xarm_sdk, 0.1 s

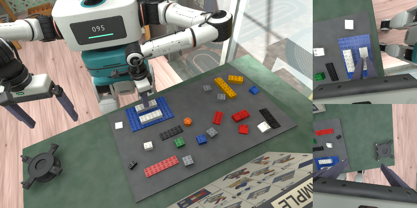R 494 -155 236, 0 0 -100, 0 -100 0, 128. L 329 129 51, 0 0 -100, -97 -23 0, 12. Base. Camera 895 177 718, -64 0 -77, 13 99 -10
right.set_servo_cartesian([494.1, -154.6, 236.0, -179.9, -0.1, -0.1])
right.set_gripper_position(850)
left.set_servo_cartesian([329.3, 129.0, 50.8, 179.9, 0.1, -76.7])
left.set_gripper_position(82)
base.move(0.0, 0.0, 0.0)

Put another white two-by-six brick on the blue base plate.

right.set_servo_cartesian([494.6, -154.4, 236.8, -179.9, 0.0, -0.1])
left.set_servo_cartesian([333.8, 128.6, 67.4, 179.9, 0.1, -74.9])
left.set_gripper_position(83)
base.move(-0.1, 0.0, 0.0)
